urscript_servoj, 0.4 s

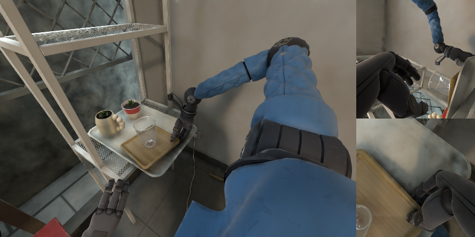R joints 11 104 -29 113 102 -45 105, 427 -445 729, 12 73 -67, 6 -68 -73, 9, tips 17 32 123, 25 61 125, 6 54 124, -13 52 121. L joints 58 19 -99 93 -121 -45 131, 434 -151 760, 58 -81 -11, 33 36 -87, 44, tips 17 -16 123, 26 -77 125, 6 -77 124, -15 -77 121. Torso joints 198. Camera 172 -75 1209, 42 -66 -62, -85 -53 0
servoj([0.1859, 1.8236, -0.5064, 1.9773, 1.7756, -0.7863, 1.8358]) # right
rq_move(230) # right
set_thumb([0.017, 0.032, 0.123]) # right
set_index([0.025, 0.061, 0.125]) # right
set_middle([0.006, 0.054, 0.124]) # right
set_ring([-0.013, 0.052, 0.121]) # right
servoj([1.0092, 0.3231, -1.7300, 1.6170, -2.1051, -0.7924, 2.2849]) # left
rq_move(138) # left
set_thumb([0.017, -0.016, 0.123]) # left
set_index([0.026, -0.077, 0.125]) # left
set_middle([0.006, -0.077, 0.124]) # left
set_ring([-0.015, -0.077, 0.121]) # left
set_torso([0.198])

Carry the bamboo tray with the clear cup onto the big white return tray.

servoj([0.1915, 1.8258, -0.5146, 1.9601, 1.7882, -0.7886, 1.8123]) # right
rq_move(255) # right
set_thumb([0.017, 0.038, 0.122]) # right
set_index([0.025, 0.057, 0.123]) # right
set_middle([0.006, 0.051, 0.123]) # right
set_ring([-0.013, 0.051, 0.120]) # right
set_index([0.027, -0.077, 0.125]) # left
set_middle([0.006, -0.077, 0.125]) # left
